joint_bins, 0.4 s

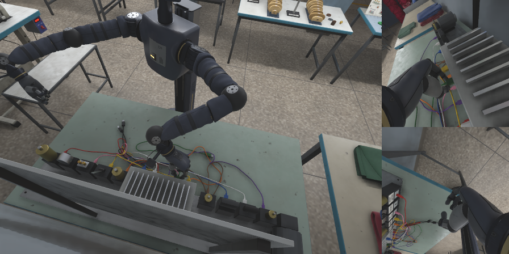R joints 86 29 -81 28 -66 99 -103, 654 -243 155, -24 91 -34, 9 -33 -94, 10, tips 18 29 107, 18 65 108, 6 43 74, -10 41 66, -22 40 59. L joints 114 64 -128 99 -110 98 -25, 493 496 114, 23 9 -97, 46 -89 3, 3, tips 11 -34 124, 15 -59 126, 7 -44 63, -10 -41 57, -22 -41 51. Torso joints 654. Base. Camera 684 677 862, -46 -34 -82, -65 76 5

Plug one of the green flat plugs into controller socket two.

128 127 128 127 128 128 127 28 128 128 128 128 128 128 128 128 128 128 128 128 128 128 128 127 127 128 126 128 127 127 1 129 128 127 128 128 128 128 128 128 128 127 128 128 128 128 128 128 128 128
